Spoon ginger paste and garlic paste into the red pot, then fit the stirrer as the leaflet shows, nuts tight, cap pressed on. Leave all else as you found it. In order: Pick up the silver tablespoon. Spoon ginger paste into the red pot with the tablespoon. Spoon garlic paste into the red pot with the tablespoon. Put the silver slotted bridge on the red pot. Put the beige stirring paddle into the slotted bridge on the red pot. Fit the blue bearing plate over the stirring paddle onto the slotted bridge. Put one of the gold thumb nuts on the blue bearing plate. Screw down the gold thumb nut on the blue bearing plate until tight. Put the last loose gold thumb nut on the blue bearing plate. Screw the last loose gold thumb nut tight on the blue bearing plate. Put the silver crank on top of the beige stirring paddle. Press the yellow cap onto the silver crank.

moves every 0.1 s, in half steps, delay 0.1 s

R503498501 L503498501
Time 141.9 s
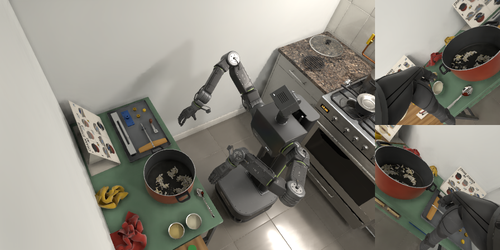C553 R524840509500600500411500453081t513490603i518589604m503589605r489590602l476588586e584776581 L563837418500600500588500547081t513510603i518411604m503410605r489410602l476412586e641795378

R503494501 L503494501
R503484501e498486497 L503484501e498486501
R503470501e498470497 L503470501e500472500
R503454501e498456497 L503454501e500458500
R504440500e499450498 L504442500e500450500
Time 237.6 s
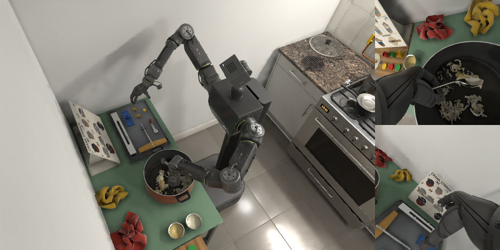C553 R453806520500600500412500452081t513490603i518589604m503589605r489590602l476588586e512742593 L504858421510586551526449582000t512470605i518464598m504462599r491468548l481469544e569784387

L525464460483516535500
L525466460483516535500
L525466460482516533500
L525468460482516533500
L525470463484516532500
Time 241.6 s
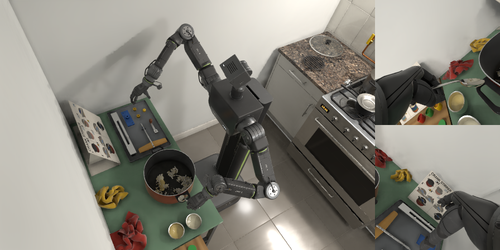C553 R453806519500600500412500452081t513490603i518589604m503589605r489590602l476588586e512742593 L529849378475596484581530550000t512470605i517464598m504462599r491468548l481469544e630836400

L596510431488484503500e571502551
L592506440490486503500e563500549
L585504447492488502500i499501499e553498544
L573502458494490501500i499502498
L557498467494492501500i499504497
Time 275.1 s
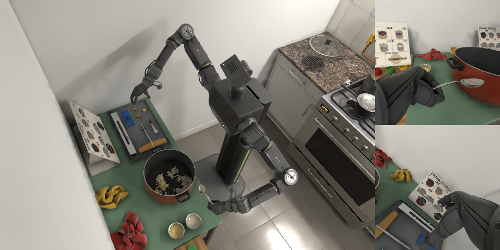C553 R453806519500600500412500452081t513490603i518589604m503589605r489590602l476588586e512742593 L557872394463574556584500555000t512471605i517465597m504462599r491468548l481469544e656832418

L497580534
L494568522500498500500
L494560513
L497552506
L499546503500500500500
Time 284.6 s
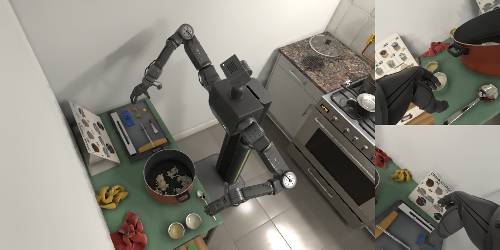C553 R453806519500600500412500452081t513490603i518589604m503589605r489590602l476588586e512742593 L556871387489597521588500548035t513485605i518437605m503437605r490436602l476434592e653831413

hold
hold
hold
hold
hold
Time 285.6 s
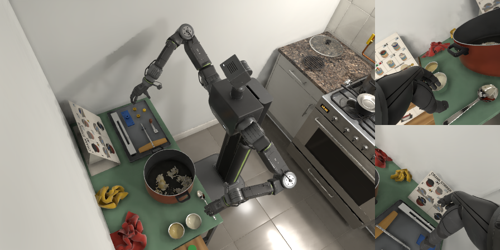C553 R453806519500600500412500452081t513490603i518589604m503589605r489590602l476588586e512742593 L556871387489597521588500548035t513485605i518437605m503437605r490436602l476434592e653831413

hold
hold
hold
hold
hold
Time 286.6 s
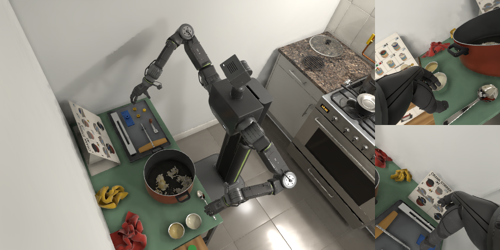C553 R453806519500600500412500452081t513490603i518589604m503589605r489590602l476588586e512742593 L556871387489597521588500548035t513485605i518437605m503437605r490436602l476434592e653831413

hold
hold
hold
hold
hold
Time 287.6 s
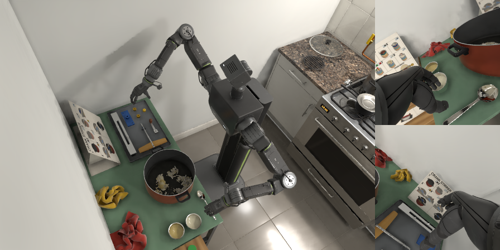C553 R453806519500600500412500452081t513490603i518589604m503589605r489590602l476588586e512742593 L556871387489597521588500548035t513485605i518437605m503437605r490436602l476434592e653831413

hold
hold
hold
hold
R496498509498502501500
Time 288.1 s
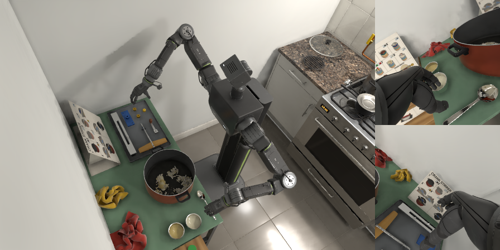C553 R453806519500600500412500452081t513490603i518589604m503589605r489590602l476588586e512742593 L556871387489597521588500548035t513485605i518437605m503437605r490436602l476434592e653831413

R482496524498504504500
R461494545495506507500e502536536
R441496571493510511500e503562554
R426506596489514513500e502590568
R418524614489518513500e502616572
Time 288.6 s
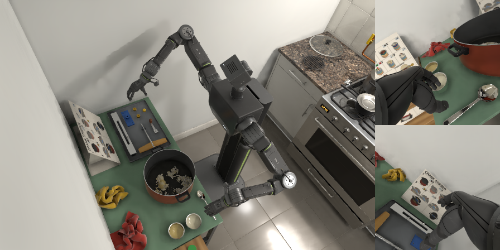C553 R446805527496600497411495456081t513490603i518589604m503589605r489590602l476588586e512747598 L556871387489597521588500548035t513485605i518437605m503437605r490436602l476434592e653831413

R415552620491520512500e499640567
R418584614495518507500e493664552
R425618594498516504500e486680531
R438646561501510497500e480690505
R452666521503504494500e473690476
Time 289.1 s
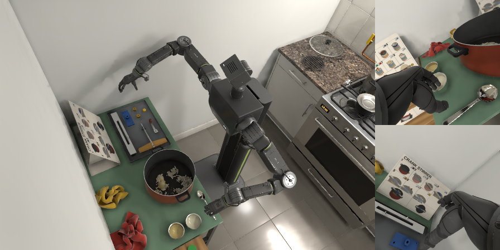C553 R429820550489599491406487468081t513490603i518589604m503590605r489590602l476588586e512777611 L556871387489597521588500548035t513485605i518437605m503437605r490436602l476434592e653831413

R466672473506496490500e467682447
R479664431508488491500e463666424
R490646402508482491500e463640408
R500622387510480494500e466614404
R507594388510480494500e471588409
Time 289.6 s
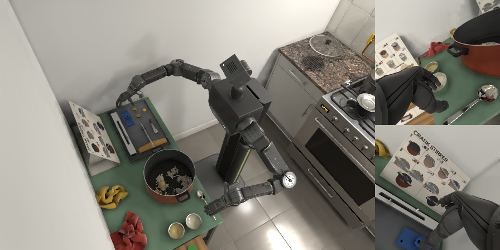C553 R422854542498600495408496462081t513490603i518589604m503590605r489590602l476588586e505814601 L556871387489597521588500548035t513485605i518437605m503437605r490436602l476434592e653831413

R511568402510482497500e478564421
R511544427506486499500
R507522457503490501500
R505508481
hold
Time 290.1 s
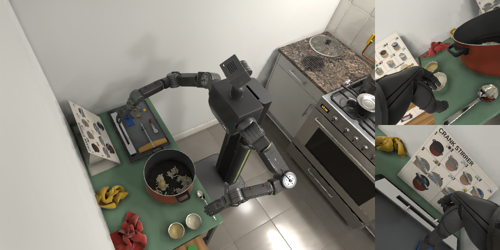C553 R423866525500600500412500452081t513490603i518589604m503590605r489590602l476588586e501827586 L556871387489597521588500548035t513485605i518437605m503437605r490436602l476434592e653831413

hold
hold
hold
hold
hold
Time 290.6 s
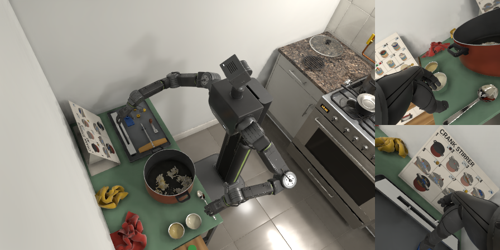C553 R424866525500600500413500451081t513490603i518589604m503590605r489590602l476588586e500827585 L556871387489597521588500548035t513485605i518437605m503437605r490436602l476434592e653831413

R502498503
hold
hold
R503498501
hold
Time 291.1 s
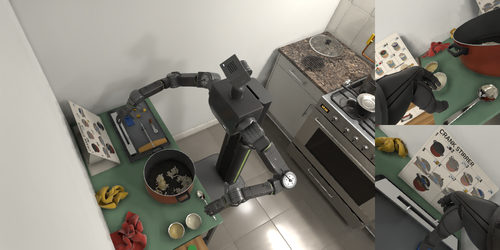C553 R424866525500600500413500451081t513490603i518589604m503590605r489590602l476588586e501827586 L556871387489597521588500548035t513485605i518437605m503437605r490436602l476434592e653831413

hold
hold
hold
hold
hold
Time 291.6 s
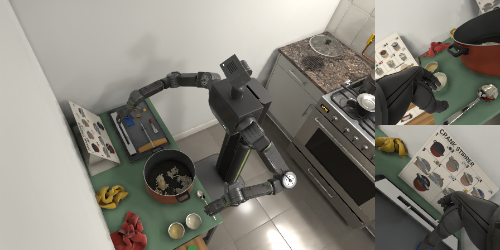C553 R424866525500600500413500451081t513490603i518589604m503590605r489590602l476588586e501827586 L556871387489597521588500548035t513485605i518437605m503437605r490436602l476434592e653831413

hold
hold
hold
hold
hold
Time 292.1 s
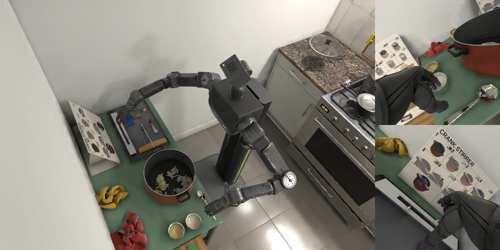C553 R424866525500600500413500451081t513490603i518589604m503590605r489590602l476588586e501827586 L556871387489597521588500548035t513485605i518437605m503437605r490436602l476434592e653831413

hold
hold
hold
hold
hold
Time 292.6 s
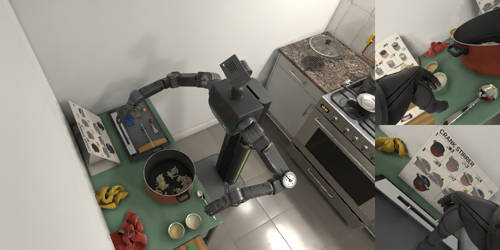C553 R424866525500600500413500451081t513490603i518589604m503590605r489590602l476588586e501827586 L556871387489597521588500548035t513485605i518437605m503437605r490436602l476434592e653831413

hold
hold
hold
hold
hold
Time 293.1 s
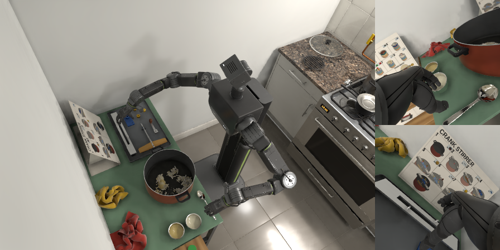C553 R424866525500600500413500451081t513490603i518589604m503590605r489590602l476588586e501827586 L556871387489597521588500548035t513485605i518437605m503437605r490436602l476434592e653831413

hold
hold
hold
hold
hold
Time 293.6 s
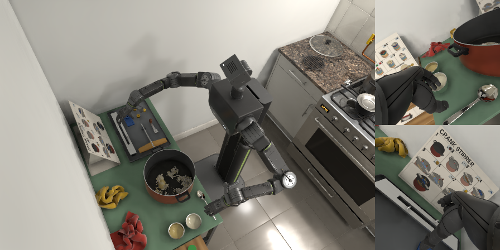C553 R424866525500600500413500451081t513490603i518589604m503590605r489590602l476588586e501827586 L556871387489597521588500548035t513485605i518437605m503437605r490436602l476434592e653831413

hold
hold
hold
hold
hold
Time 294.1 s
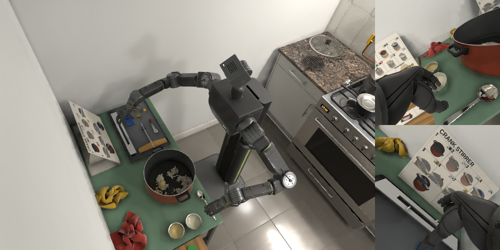C553 R424866525500600500413500451081t513490603i518589604m503590605r489590602l476588586e501827586 L556871387489597521588500548035t513485605i518437605m503437605r490436602l476434592e653831413

hold
hold
hold
hold
hold
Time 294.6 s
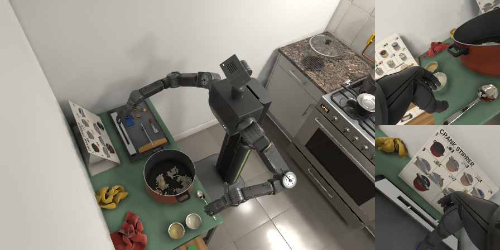C553 R424866525500600500413500451081t513490603i518589604m503590605r489590602l476588586e501827586 L556871387489597521588500548035t513485605i518437605m503437605r490436602l476434592e653831413

hold
hold
hold
hold
hold
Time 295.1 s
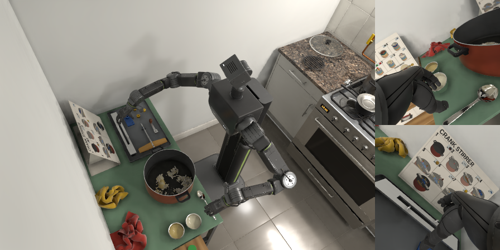C553 R424866525500600500413500451081t513490603i518589604m503590605r489590602l476588586e501827586 L556871387489597521588500548035t513485605i518437605m503437605r490436602l476434592e653831413

hold
hold
hold
hold
R484528488t500504501i500496501m500496500r500496500l500497502
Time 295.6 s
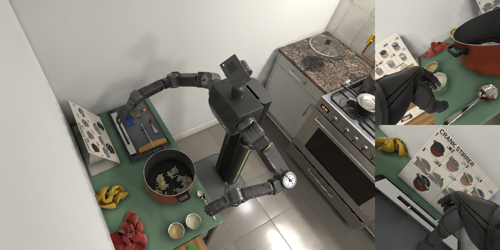C553 R424866525500600500413500451081t513490603i518589604m503590605r489590602l476588586e501827586 L556871387489597521588500548035t513485605i518437605m503437605r490436602l476434592e653831413

R470558476t500510501i500490501m500490500r500490500l500493504
R462578471502500499500t500511501i500487501m500488500r500488500l500491504
R466580473t500506500i500495500m500494500r500495500l500495502
R477578483t500504500i500496500m500495500r500495500l500497501
R486574492t500505500m500498500l500498501
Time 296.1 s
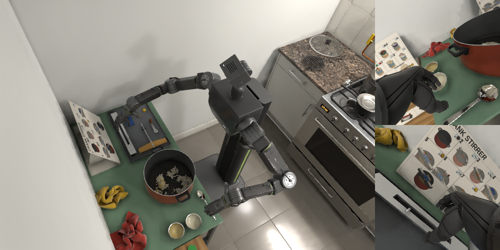C553 R417879521501600500413501451065t513500605i518578606m503579605r490579602l476579590e498832577 L556871387489597521588500548035t513485605i518437605m503437605r490436602l476434592e653831413

R494572497t500515500i500492500m500495500
R497564499t500503500i500499500m500499500
R500544500t500497500
Rt500493500
hold
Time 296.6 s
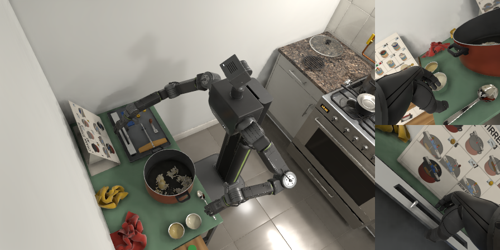C553 R416892520501600500413501451057t513505605i518574606m503576605r490576602l476577591e498836570 L556871387489597521588500548035t513485605i518437605m503437605r490436602l476434592e653831413

hold
R501500502
hold
hold
hold
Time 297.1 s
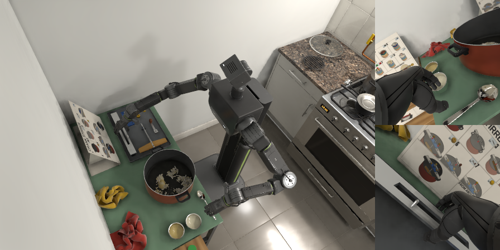C553 R416893520501600500413501451060t513503605i518575606m503576605r490576602l476577591e499836570 L556871387489597521588500548035t513485605i518437605m503437605r490436602l476434592e653831413

hold
hold
hold
hold
hold
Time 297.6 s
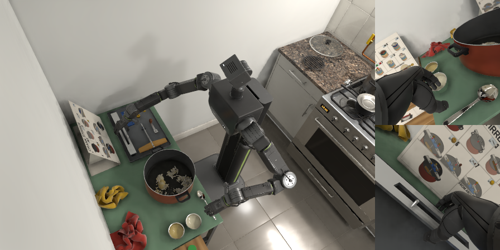C553 R416893520500600500413501451060t513503605i518575606m503576605r490576602l476577591e499836570 L556871387489597521588500548035t513485605i518437605m503437605r490436602l476434592e653831413

hold
hold
hold
hold
hold
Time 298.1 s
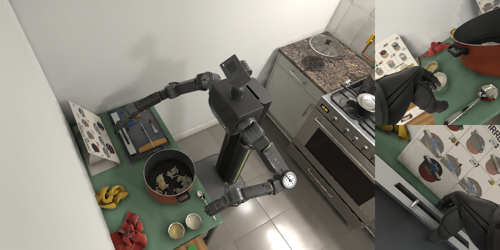C553 R416893520500600500413501451060t513503605i518575606m503576605r490576602l476577591e499836570 L556871387489597521588500548035t513485605i518437605m503437605r490436602l476434592e653831413

hold
Rt500504500i500496500m500495500r500495500l500492501
hold
Ri500496500m500495500r500495500
Rt500504500i500496500m500495500r500495500l500496500
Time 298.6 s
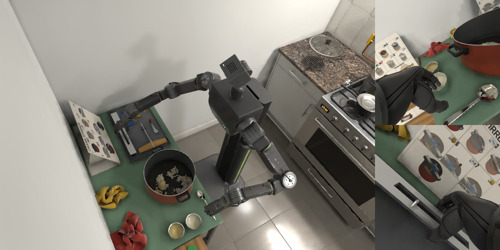C553 R416893520500600500413501451053t513506605i518572606m503572605r490572602l476570592e499836570 L556871387489597521588500548035t513485605i518437605m503437605r490436602l476434592e653831413

Rt500504500i500496500m500495500r500495500l500496500
Ri500496500m500495500r500495500l500496500
Rt500504500i500495500m500495500r500495500l500496500
Rt500504500i500495500m500495500r500495500l500495500
Rt500504500i500495500m500495500r500495500l501495500
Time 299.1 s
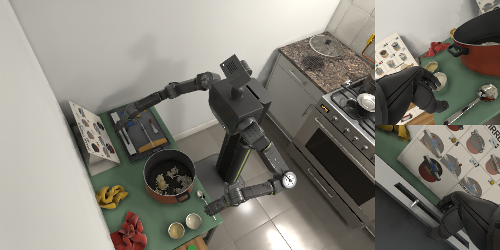C553 R416893520500600500413501451041t513511605i518565606m503565605r490565602l476564592e499836570 L556871387489597521588500548035t513485605i518437605m503437605r490436602l476434592e653831413

R503498501t500500499i500499500m500499500r500499500
Rt501514498i500493499m500496499r500498499
Rt502528493i500486497m500493498r500496499
Rt503537488i499480495m500489497r500495499
hold
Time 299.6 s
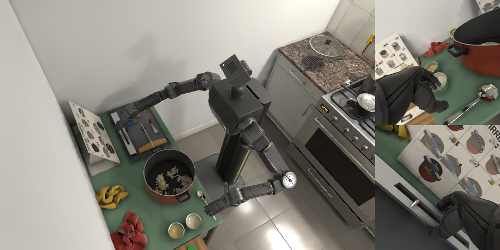C553 R416893520500600500413501451037t513514604i518563606m503564606r489564602l477560592e499836570 L556871387489597521588500548035t513485605i518437605m503437605r490436602l476434592e653831413

Rt504536487i499478494m500486496r500494499l500498500
hold
Rr501494499
Rm501487496
hold
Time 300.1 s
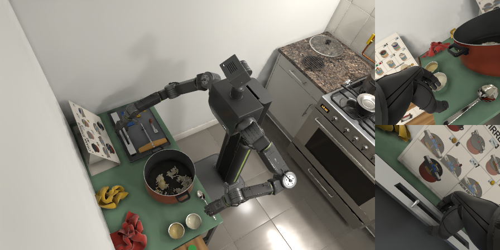C553 R416893520501600500413501451036t513514604i517563605m503563605r489563602l477559592e499836570 L556871387489597521588500548035t513485605i518437605m503437605r490436602l476434592e653831413

hold
hold
hold
hold
R504490502
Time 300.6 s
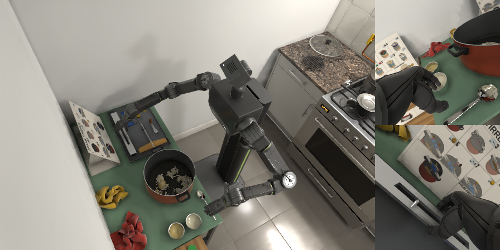C553 R416893520501600500413501451036t513514605i517563606m503563605r490563602l477559592e499836570 L556871387489597521588500548035t513485605i518437605m503437605r490436602l476434592e653831413

R506476503t503537486l499498500
R509450504
R515424505
R526402501
R538390494
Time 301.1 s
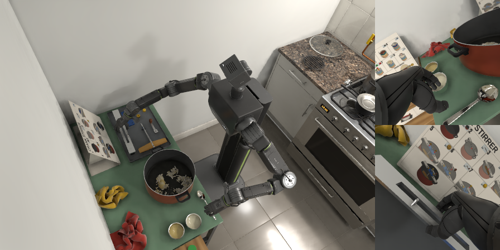C553 R417885521500600501413501452036t514515605i517563606m503563605r490562602l476557592e499835573 L556871387489597521588500548035t513485605i518437605m503437605r490436602l476434592e653831413

R552386482
R564384470
R572390461
R575400454e489472518
R579422445t500536486l501500500e480462514
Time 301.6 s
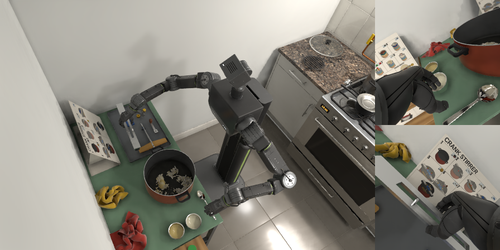C553 R429862515500600500413500452036t514515605i517563606m503563605r490562602l476557592e499830581 L556871387489597521588500548035t513485605i518437605m503437605r490436602l476434592e653831413

R584446433e473456506
R588468420e468460488
R590482407e463468468
R590488400e460472451
R591490397r500495499l500498500e460474438
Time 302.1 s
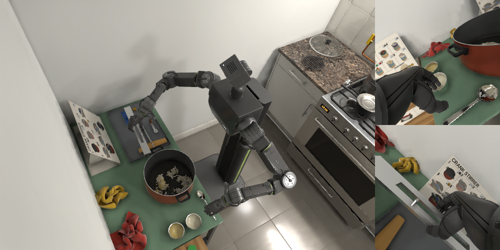C553 R446853499500600501412500452036t514515604i517563606m503563605r490562602l477557592e494822581 L556871387489597521588500548035t513485605i518437605m503437605r490436602l476434592e653831413

R590490395e458470427
R588490396e451452419
R589490398t500536487l500500499e448430413
R589492403e449412403
R591494406e458408390
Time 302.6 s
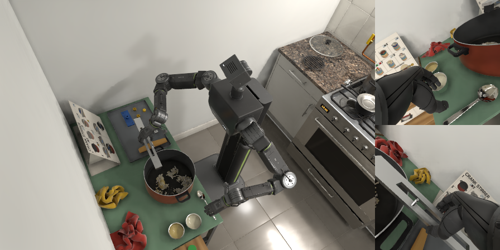C553 R464852476500600501412500452036t514514605i517563606m503563605r489562602l477557592e484814566 L556871387489597521588500548035t513485605i518437605m503437605r490436602l476434592e653831413

R592496408e471412381
R591496406e485420370
R589494403e501428361
R587494402e514438360
R585494403e525436363
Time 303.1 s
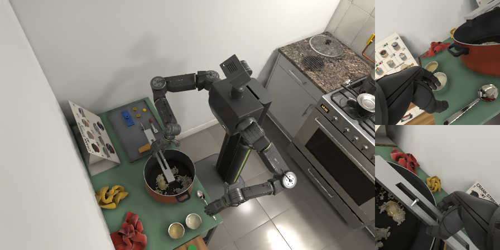C553 R483852455500600501412501452036t513514604i517563606m503563605r489562602l477557591e478797540 L556871387489597521588500548035t513485605i518437605m503437605r490436602l476434592e653830413

R578494414e535440376
R565490428e538440397
R547488453e531452429
R529492474e523468455
R513494490t500536487i501478494l500499500e512482477
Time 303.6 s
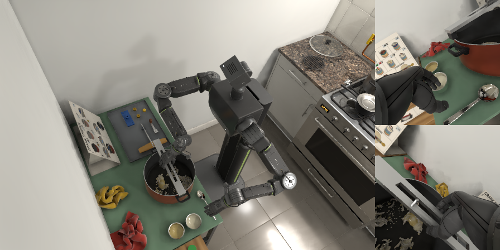C553 R497852438500600501412501452036t513514604i517563606m503563605r489563602l477557591e484785516 L557871387489597521588500548035t513485605i518437605m503437605r490436602l476434592e653831413

R505496497498500501500
R501496502
hold
hold
hold
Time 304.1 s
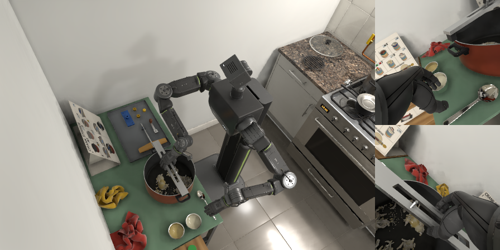C553 R497852437500600500412500452036t511514604i519562606m504563605r490563602l477556591e486782513 L556871387489597521588500548035t513485605i518437605m503437605r490436602l476434592e653830413

hold
R500496504
hold
hold
Rt503537487i499480494
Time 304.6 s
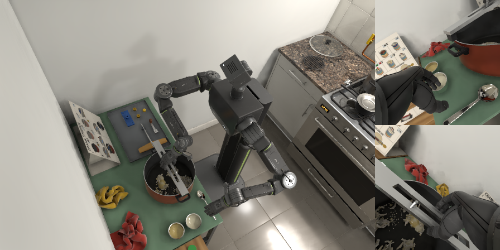C553 R497852437500600500412500452036t511514604i519562606m504563605r490563602l477556591e486782513 L556871387489597521588500548035t513485605i518437605m503437605r490436602l476434592e653830413

hold
hold
hold
hold
hold
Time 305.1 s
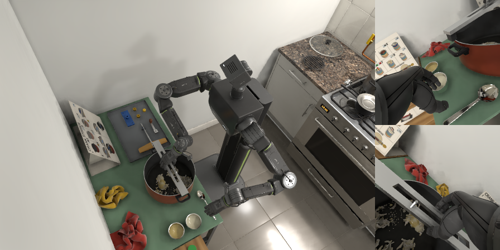C553 R497852437500600500412500452036t511514605i519562606m504563605r490563602l477556591e486782513 L556871387489597521588500548035t513485605i518437605m503437605r490436602l476434592e653830413

hold
Rt504537486
hold
hold
hold
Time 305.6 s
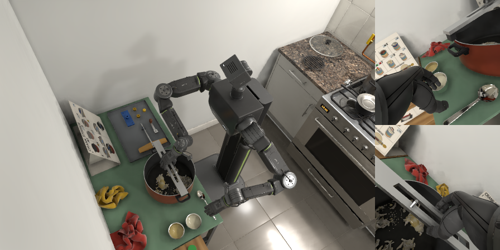C553 R497852437500600500412500452036t512514605i519562606m504563605r490563602l477556591e486782513 L556871387489597521588500548035t513485605i518437605m503437605r490436602l476434592e653830413

hold
hold
hold
R504506502499502498500e502500496
R505516501498502497500e503500494
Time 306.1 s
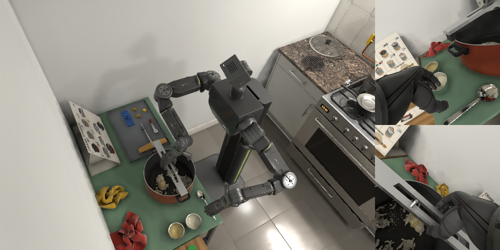C553 R497852437500600500412500452036t512514605i519562606m504563605r490563602l477556591e486782513 L556871387489597521588500548035t513485605i518437605m503437605r490436602l476434592e653830413

R505526501e506500490
R504526502498500497500e506500490
R503524505500500496500e503504494
R502514503e501506497
R502506503499502498500e501504497
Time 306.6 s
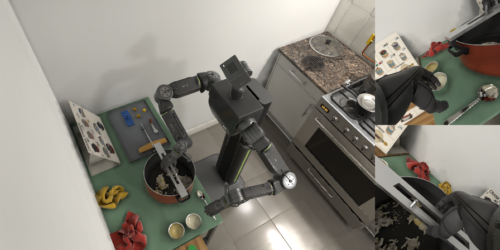C553 R498857437503600500412502452036t513514605i519562606m504563605r490563602l477556591e486783512 L556871387489597521588500548035t513485605i518437605m503437605r490436602l476434592e653831413

hold
hold
hold
hold
hold
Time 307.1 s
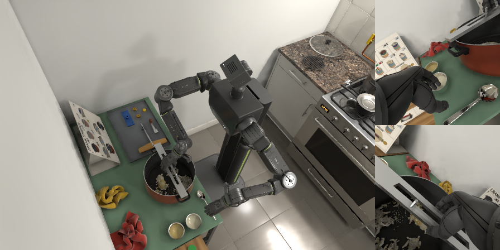C553 R498858437503600499412502453036t513514605i519562606m504563605r490563602l477556591e486783512 L556871387489597521588500548035t513485605i518437605m503437605r490436602l476434592e653830413

hold
Rt504537487i498479494
hold
hold
hold
